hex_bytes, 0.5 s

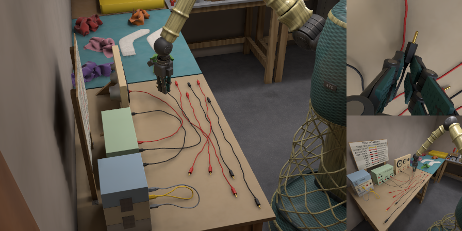R -80 1119 1752, -3 100 3, 68 -1 73, 13. Base. Camera 1193, -2 59 81, 100 3 0

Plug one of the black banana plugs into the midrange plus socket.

8B15C389384885E17FFFE800800800
